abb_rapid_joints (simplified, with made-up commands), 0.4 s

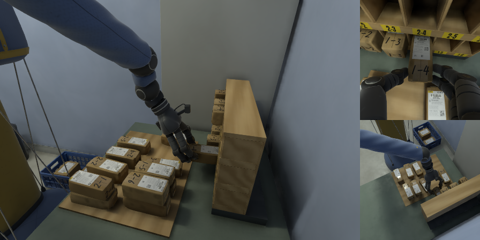R joints 89 18 -123 90 -43 -34 -114, 920 -31 87, 57 1 -82, 2 -100 0, 51, tips 0 -37 176, 15 37 178, -15 36 178. Torso joints 856. Base. Camera 972 -593 503, -15 87 -47, 98 18 2
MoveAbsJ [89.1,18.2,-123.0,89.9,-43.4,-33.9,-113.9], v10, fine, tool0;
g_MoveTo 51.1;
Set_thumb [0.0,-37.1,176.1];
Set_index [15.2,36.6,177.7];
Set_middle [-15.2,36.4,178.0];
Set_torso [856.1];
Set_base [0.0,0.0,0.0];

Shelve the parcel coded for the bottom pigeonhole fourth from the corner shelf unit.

MoveAbsJ [88.1,16.8,-123.6,84.6,-39.7,-33.3,-117.4], v150, fine, tool0;
g_MoveTo 36.2;
Set_thumb [0.0,-15.6,170.2];
Set_index [15.2,19.8,173.7];
Set_middle [-15.2,18.7,174.1];
